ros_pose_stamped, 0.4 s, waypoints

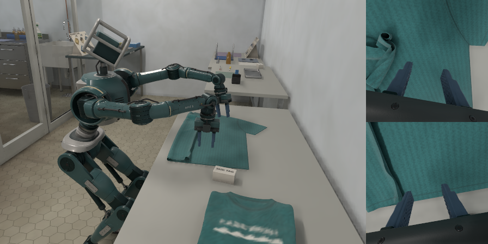R 585 -187 881, 1 0 -100, 100 1 1, 50. L 654 203 889, 22 -13 -97, 83 -50 25, 50. Base. Camera 652 -1398 1468, -13 92 -37, 99 16 3
right_pose: {position: {x: 0.5855, y: -0.1867, z: 0.8811}, orientation: {x: 0.704, y: 0.710, z: 0.002, w: 0.001}}
right_gripper: {position: 0.0497}
left_pose: {position: {x: 0.6542, y: 0.2026, z: 0.8888}, orientation: {x: 0.865, y: 0.485, z: 0.062, w: 0.112}}
left_gripper: {position: 0.0505}
base: {forward: 0.0000, left: 0.0000, turn_left: 0.000}

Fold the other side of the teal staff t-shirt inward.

right_pose: {position: {x: 0.5855, y: -0.1868, z: 0.8811}, orientation: {x: 0.704, y: 0.710, z: 0.002, w: 0.002}}
left_pose: {position: {x: 0.6543, y: 0.2023, z: 0.8888}, orientation: {x: 0.865, y: 0.485, z: 0.062, w: 0.112}}
base: {forward: 0.0229, left: 0.0042, turn_left: -0.010}
